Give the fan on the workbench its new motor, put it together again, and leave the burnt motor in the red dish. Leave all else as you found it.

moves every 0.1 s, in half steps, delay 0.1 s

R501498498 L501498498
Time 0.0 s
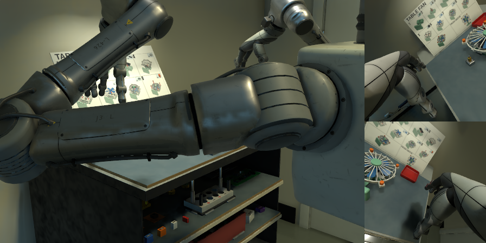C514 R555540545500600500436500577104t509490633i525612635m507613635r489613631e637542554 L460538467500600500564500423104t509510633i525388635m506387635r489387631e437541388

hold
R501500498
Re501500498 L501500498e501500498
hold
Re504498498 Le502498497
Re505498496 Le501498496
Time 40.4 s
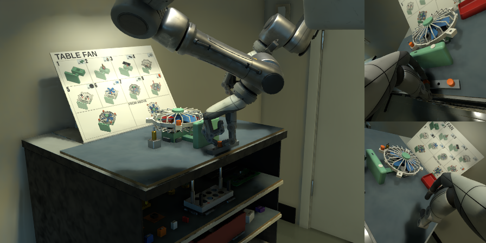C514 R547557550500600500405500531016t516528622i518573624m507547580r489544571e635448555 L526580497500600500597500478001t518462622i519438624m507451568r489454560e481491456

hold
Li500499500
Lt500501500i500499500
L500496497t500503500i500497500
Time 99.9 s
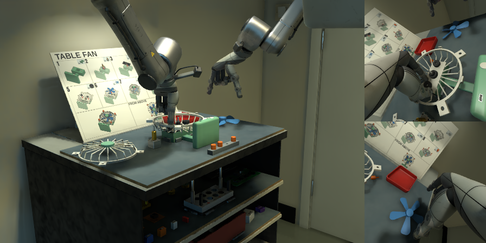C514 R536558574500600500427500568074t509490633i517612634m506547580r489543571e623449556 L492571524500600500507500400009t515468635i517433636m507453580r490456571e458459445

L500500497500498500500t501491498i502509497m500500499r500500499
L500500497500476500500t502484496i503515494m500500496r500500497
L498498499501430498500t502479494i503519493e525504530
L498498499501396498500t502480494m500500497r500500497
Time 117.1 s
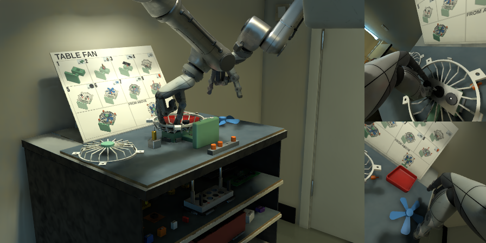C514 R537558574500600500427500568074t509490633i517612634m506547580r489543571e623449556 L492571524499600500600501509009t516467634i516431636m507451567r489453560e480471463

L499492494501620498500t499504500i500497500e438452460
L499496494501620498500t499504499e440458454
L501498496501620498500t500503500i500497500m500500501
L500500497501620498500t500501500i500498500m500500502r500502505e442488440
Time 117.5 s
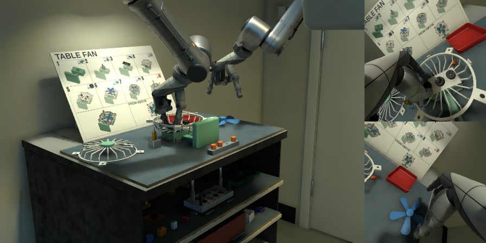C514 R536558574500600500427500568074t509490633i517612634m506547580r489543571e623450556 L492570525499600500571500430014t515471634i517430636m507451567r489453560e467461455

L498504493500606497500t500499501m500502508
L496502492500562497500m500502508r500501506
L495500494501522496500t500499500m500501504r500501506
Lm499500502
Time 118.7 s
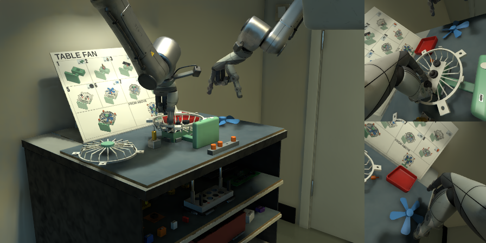C514 R536558574500600500427500568074t509490633i517612634m506547580r489543571e623450556 L492571524501600500507500400009t515468634i517433636m507453580r489457571e458459445

L500498497503480500500t502486496i502512495m500500497r500500497e510500513
L500498497501436498500t502479494i503518493
L501498498500398500500t502481494m500500496r500500497
L501498498499382502500t502481494i502516494m500500497r500500497e556522556
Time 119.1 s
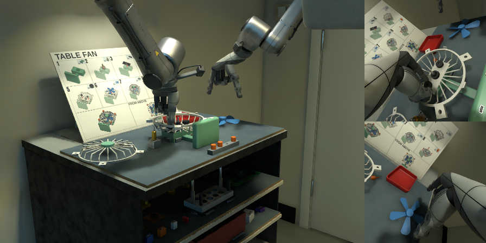C514 R536558574500600500427500568074t509490633i517612634m506547580r489543571e623449556 L492571524501600501528500404007t516468634i518436635m507453578r489457569e460459448

L502498497499380502500t502481494m500500497r500500497
L502496497498380503500t502481494m500500497r500500497e568538555
L502498497498380503500t502481494m500500497r500499497
L502498497498380503500t502481494m500500497r500499497e573548543
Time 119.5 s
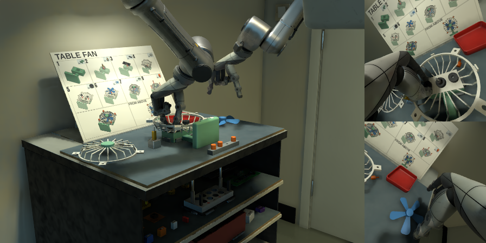C514 R537558574500600500427500568074t509490633i517612634m506547580r489543571e623450556 L492571524501600501592499460006t516467634i517436635m507453574r489457565e471465458

L504498495499398502500t502481494m500500497r500499497
L505496496499444502500t501482495m500500497
L504498498499482502500t501483495m500500497r500499498
Lt501484495m500499498
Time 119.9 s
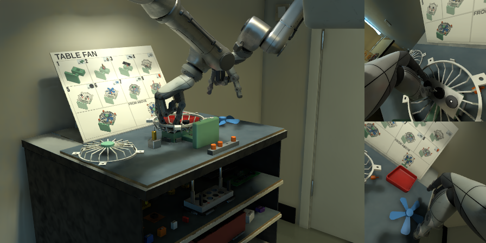C514 R537558574500600500427500568074t509490633i517612634m506547580r489543571e623449556 L492571524500600501596500526006t516466634i517435635m507453570r489455562e481473463

Lt501484495m500499498r500498499
Lt500487496i502514495m500499499
Lt500495499i501505499m500501500r500500501
L501496498500506500500t500501500i500499500m500501501r500501501
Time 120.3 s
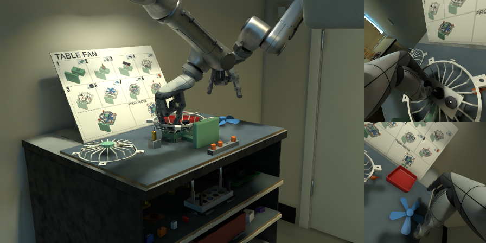C514 R536558574500600500427500568074t509490633i517612634m506547580r489543571e623449556 L492571524500600501596500527006t516466634i517435635m507452568r489453560e482473464

L500498500500544500500e484480495
L498498499500590500500t500501500
L500496497500614500500t500501500i500501500e442454468
L498492496501620498500t500503500i500498500
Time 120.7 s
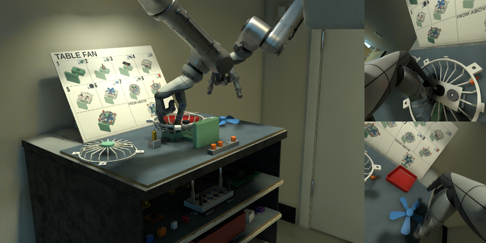C514 R537558574500600500427500568074t509490633i517612634m506547580r489543571e623449556 L492571525499600500600501495009t516467634i517432636m507453569r489454561e478469462

L499494494501620498500t500503500i500497500e435458450
L501496496501620498500
L501500496500620497500e443484443
L498504496500616497500i499498500m500501505r500502504e452496448
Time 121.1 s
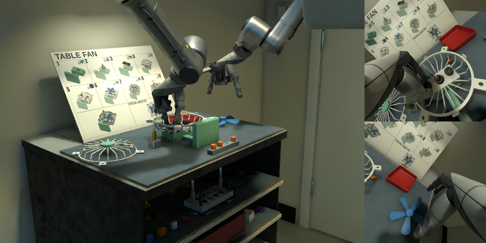C514 R536558574500600500427500568074t509490633i517612634m506547580r489543571e623449556 L492570525499600500560501420013t515471634i517430636m507453569r489454561e465460453

L496502495500576497500r500501506
L496500492501530496500i500499500r500501506
L500498497m500499506r500501505
L500498497501500498500r500501504
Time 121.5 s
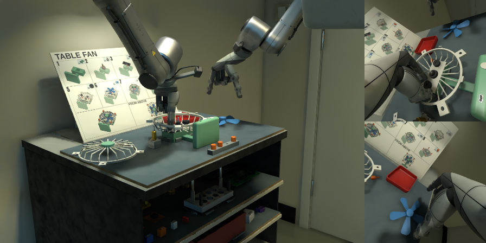C514 R536558574500600500427500568074t509490633i517612634m506547580r489543571e623450556 L492571524500600500507500400014t515471634i516428636m507454573r489456567e458459446

Lm500499505
Lr500500502
Lm499500502
hold
hold
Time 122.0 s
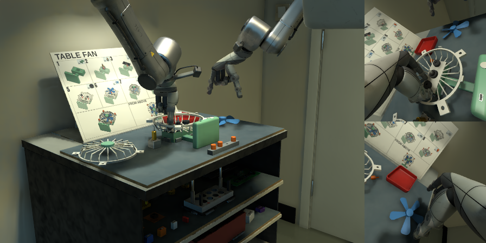C514 R537558574500600500427500568074t509490633i517612634m506547580r489543571e623450556 L492571524500600500507500400014t515471634i517428636m507453579r489457571e458459445

L501498498t501497500i500504500
Lt501496500i500506500
Lt501496500i500506499
L498498499500498500500t500501500i500506500
Lt500501500i500502500
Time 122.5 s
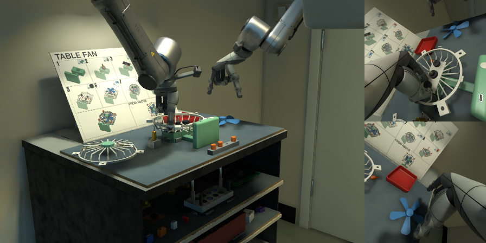C514 R537558574500600500427500568074t509490633i517612634m506547580r489543571e623450556 L492571524500600500507500400009t515469634i517433636m506453580r489457571e458459445

L500498497500490500500t501493498i501507498m500500499r500500499
L500498497501450498500t502484496i502513495m500500497r500500497
L500498497503408500500t501483495i502514494e537508541
L501498498500386503500t501485496i501511496m500500497r500500497
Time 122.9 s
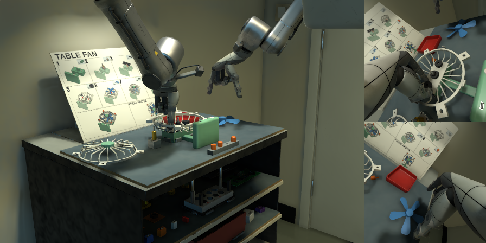C514 R536558574500600500427500568074t509490633i517612634m506547580r489543571e623450556 L492571524501600500523500403008t515468634i517436635m506453579r489457570e459460447

L501496498499380502500t501484496i502512496m500500497r500500497e565526563
L502496497499380502500t501482494i502513495m500500497r500500497
L502496497498380503500t502481494i503515494m500500497r500500497e571544552
L502498497498380503500t502482494m500500497r500499497
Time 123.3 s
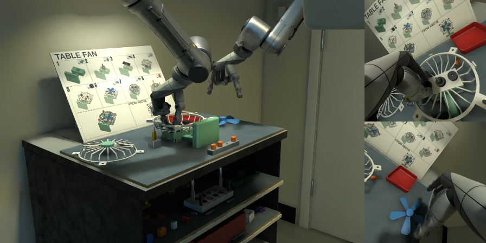C514 R537558574500600500427500568074t509490633i517612634m506547580r489543571e623450556 L492571524501600501589499454007t516467634i517436635m506453575r489457566e470464457

L504496498498388503500t501482495m500500497r500499497e571548539
L504496498499428502500t502482495i502515495m500500497r500499497
L504498498t502483495m500500497
Lt501485495i502517494m500500497r500499498
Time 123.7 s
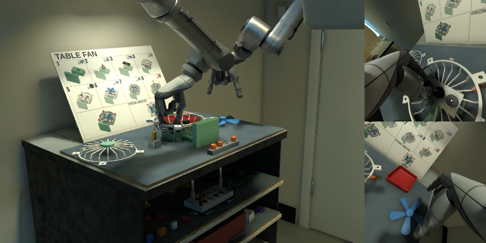C514 R536558574500600500427500568074t509490633i517612634m506547580r489543571e623450556 L492571524500600500597500525006t516466634i518435635m507452572r489456562e481473464

Lt501485495i502518493m500499497
Lt501486496i502517494r500499499
Lt500493498i501508498m500499500
Lt500499500i501500500m500501502r500501501
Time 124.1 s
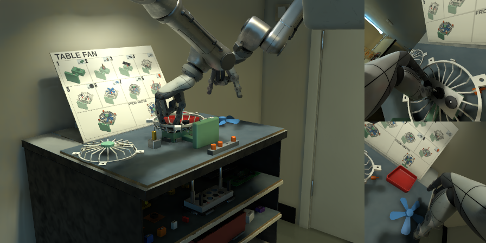C514 R536558574500600500427500568074t509490633i517612634m506547580r489543571e623449556 L492571524500600500596500527006t516466634i517435635m507452568r489455560e482473464

L501498498500530500500t500501500i501499500r500501501
L500498500500578500500e463470482
L498496499500608500500t500501500i500501500
L498492496500618500500t500502500i500499500e440450464
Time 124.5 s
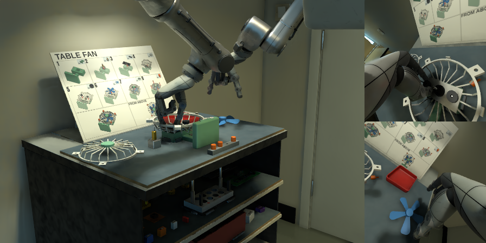C514 R537558574500600500427500568074t509490633i517612634m506547580r489543571e623449556 L492571524499600500600501501009t516467634i518432636m507452570r489455561e478470463

L498494496501620498500t500503500i500497500e435454453
L500496497501620498500e436464445
L501500496500622497500e442476445
L499502494501620496500
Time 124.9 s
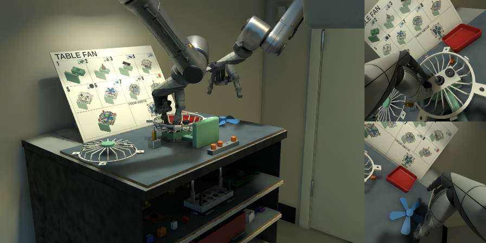C514 R537558574500600500427500568074t509490633i517612634m506547580r489543571e623449556 L492570525499600500573501431012t515470634i518430636m507453570r489455561e466460454

L496502495501590496500
L495502494501542498500e480508474
L498498496502510497500i499499500m500501503r500501504e495504494
Lm500501505r500501506
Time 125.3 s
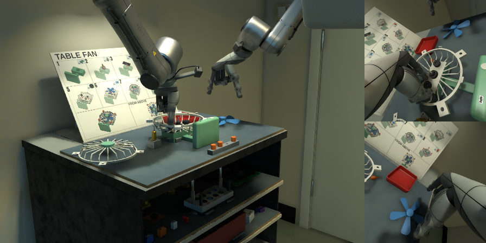C514 R536558574500600500427500568074t509490633i517612634m506547580r489543571e623450556 L492571524499600500508500400013t515470634i518429636m507453570r489455561e458459446

Lm500500504r500501506
L500500497500500500500m500500503r500500506
Lm500500502r500500504
Lm500500502
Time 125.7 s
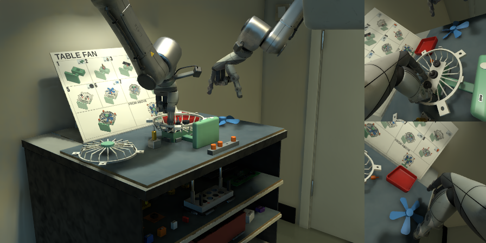C514 R537558574500600500427500568074t509490633i517612634m506547580r489543571e623450556 L492571524500600500507500400013t515470634i517428636m507453575r489457568e458459446

Lt500499501i499503500m500499505r500500501
Lt501496501i500505500
Li500506500
L500498497500498500500t501494500i501506500
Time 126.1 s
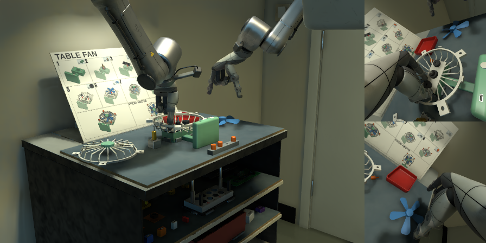C514 R536558574500600500427500568074t509490633i517612634m506547580r489543571e623450556 L492571524500600500507500400011t515469635i516430636m507453579r489456571e458459446

Lt500499499i500506500
Lt501493498i501506498
L500498497500484500500t502485495i502512495m500500497r500500497
L498498499501440498500t502478493i503518492
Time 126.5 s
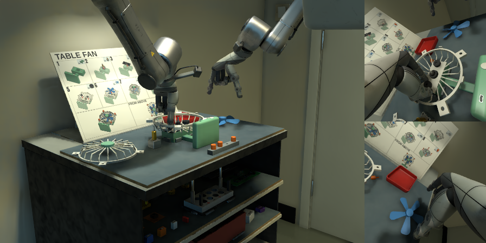C514 R537558574500600500427500568074t509490633i517612634m506547580r489543571e623450556 L492571524500600500508500400009t515468635i517434636m507453580r489456571e458459446

L500496500501402498500t502479493m500500496r500500497e538512542
L501496498499384502500t502479493i503516494m500500497r500500497e554518554
L501496498498380503500t502479493m500500497r500500497e566528561
L501496498499380504500t502479494m500500497r500500497
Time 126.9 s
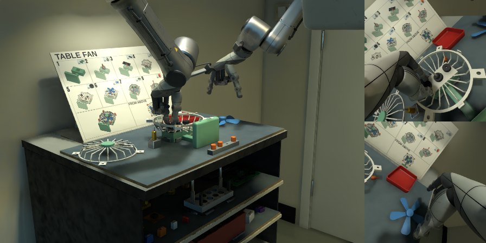C514 R536558574500600500427500568074t509490633i517612634m506547580r489543571e623449556 L492571524502600501564499423007t516467634i517436635m507452576r489456567e464461453

L501496498499380504500t502479493m500500497r500499497e569544548
L501496498499380502500t502479493m500500497r500499497
L502498497499394502500t502479493m500500497r500499497e564544535
L502498497498438503500t502480493m500500497
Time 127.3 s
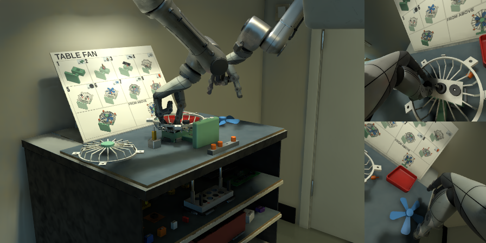C514 R537558574500600500427500568074t509490633i517612634m506547580r489543571e623450556 L492571524501600501599499489006t516467634i518436635m507452573r489456564e477470462

Lt502480494m500500497r500499498
Lt502481494m500499497
Lt502482494r500498499
Lt501488497i501511497
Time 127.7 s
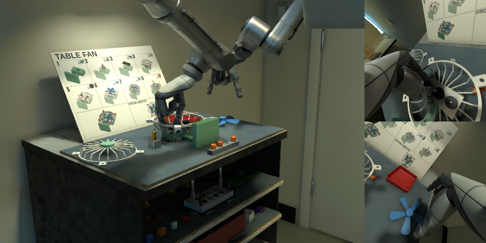C514 R536558574500600500427500568074t509490633i517612634m506547580r489543571e623449556 L492571524500600500596500527006t516466634i518435635m507452568r489454560e482473464

L501496498t501491498i500508498
Lt500495499i500505499
Lt500499500i501502500r500501500
L500498497501518498500t500501500i501501500
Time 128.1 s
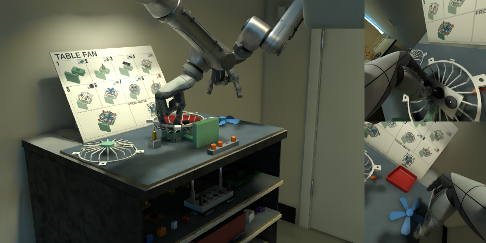C514 R537558574500600500427500568074t509490633i517612634m506547580r489543571e623449556 L492571524499600500596501527007t516466634i517434636m507451567r489453560e482473464

L498498499501564498500i501501499
L498496499500602500500t500501500i500501499e450458474
L501494496500618500500t500501499i500500499
L499492494501620498500t500503500i500496500e436454455
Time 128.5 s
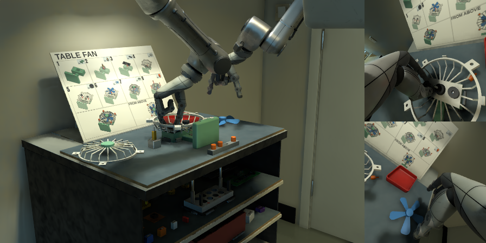C514 R537558574500600500427500568074t509490633i517612634m506547580r489543571e623449556 L492571524500600500600500497009t516468635i518433636m507451567r489454560e476468461

L499496494501620498500t500503499e436460448
L501498496501620498500t500502500i500498500
L500502497500620497500i499499500m500501505r500501504e444488442
L496504495500602497500i499499500m500502508r500501506
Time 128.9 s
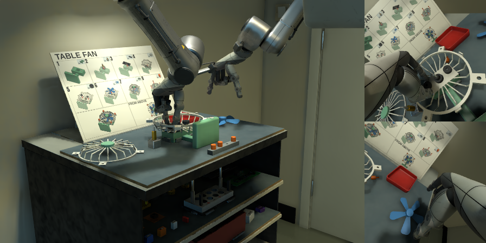C514 R537558574500600500427500568074t509490633i517612634m506547580r489543571e623449556 L493570525499600500552500415014t515471634i518430635m507451567r489454560e464459452

L498502493501558496500m500502508r500501506e476506472
Lm500500505r500501506
Lm500500505r500501505
L500498497501500498500m500500502r500501504
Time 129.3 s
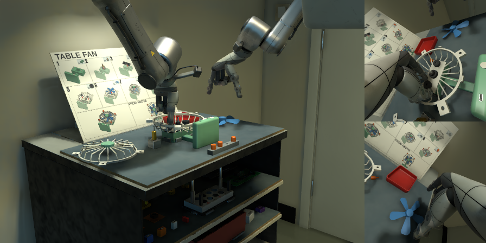C514 R536558574500600500427500568074t509490633i517612634m506547580r489543571e623449556 L492571524500600500507500400014t515471634i517429635m507453576r489456567e458459446

Lm499500502
Lm499500502
hold
hold
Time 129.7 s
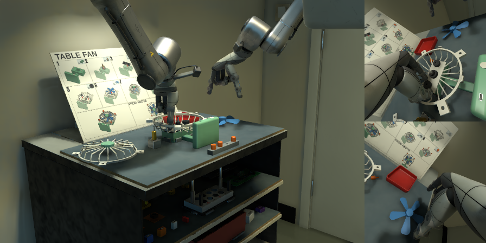C514 R537558574500600500427500568074t509490633i517612634m506547580r489543571e623450556 L492571524500600500507500400014t515471634i517429635m506453579r489457571e458459445

Lt500499500i499501500
Lt501495500i500504500m500499500
L498498499500498500500
Li500505500
Lt500501500i500505500
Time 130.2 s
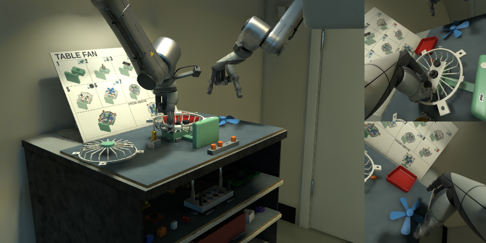C514 R537558574500600500427500568074t509490633i517612634m506547580r489543571e623450556 L492571524501600500508500400010t515468634i517432635m506453580r489457571e458459445

L500498497500490500500i500505500
L501498498500450500500t500496499i500503499
L501498498500406500500t501488497i501509497m500500498r500500498e538506542
L500498497500386503500t502481495i502513495m500500496r500500497e554516557
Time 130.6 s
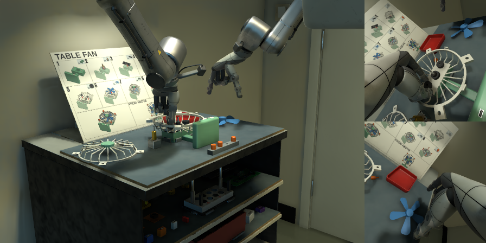C514 R536558574500600500427500568074t509490633i517612634m506547580r489543571e623450556 L492571524501600500532500405009t515469634i517435635m506453580r489457571e459459447

L502498497500380503500t502479494i503515494r500500497e562528558
L502498497499380502500t502480494m500500497r500500497
L501496498498380503500t502480493i503515494m500500497r500500497e571544552
L501498498498380503500t502480494m500500497r500500497
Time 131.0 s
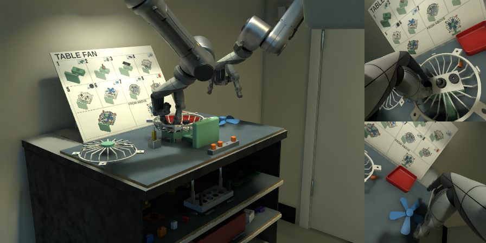C514 R537558574500600500427500568074t509490633i517612634m506547580r489543571e623449556 L492571524502600501593499464007t516467634i518436635m507452576r489456567e470464457

L504496498498388503500t502481494m500500497r500499497e571546539
L502496497499428502500t502480494m500500497r500499497
Lt502481494i502517494m500500497r500499497
L501498498t502482495m500500497r500499497
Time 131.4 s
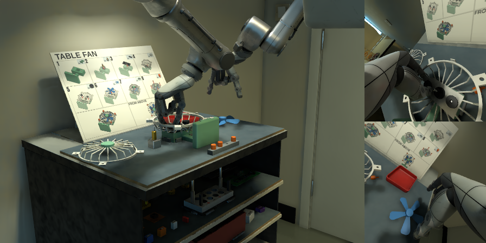C514 R537558574500600500427500568074t509490633i517612634m506547580r489543571e623449556 L492571524501600500596499527006t516466634i518435635m507452572r489455563e481472464

Lt502482494m500500497
Lt502483495i502517494r500499499
Lt501492498i501508498m500500499
Lt500501500i500501500m500500502r500501501
L500498500500530500500i500500499r500501501
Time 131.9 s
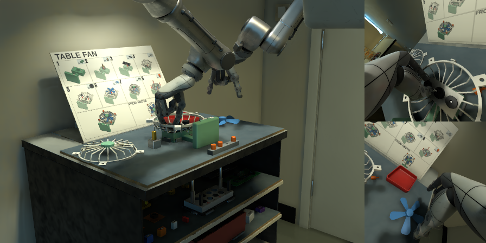C514 R537558574500600500427500568074t509490633i517612634m506547580r489543571e623449556 L492571524500600500596500527006t516466634i518434636m507452569r489454561e482472464

L499498502500578500500t500501500i500500499e463470482
L498496499502610501500t500501500i500500499
L499492494500618500500t500502500i500499500e440452464
L499494494501620498500t500503499i500497500e439454458
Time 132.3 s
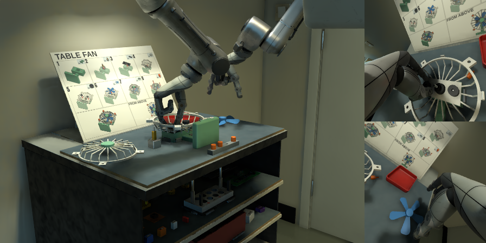C514 R537558574500600500427500568074t509490633i517612634m506547580r489543571e623449556 L492570525499600500598501479009t515468634i518433635m507452571r489455562e475467461

L498496496501620498500t500503499
L501500496500620497500e442482445
L501502496500620497500t500500501i499498500m500500502r500501503
L498502493501590496500t500499501e461502455
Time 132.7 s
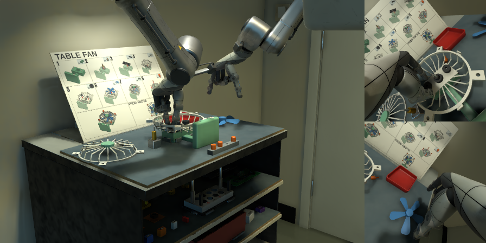C514 R537558574500600500427500568074t509490633i517612634m506547580r489543571e623449556 L492570525499600500546500411014t515471633i518430635m507452571r489455562e463459452

L495502491501542496500m500501503r500501504
Lm500501505r500500505
Lm500500506r500500505
Lm500500505r500500504
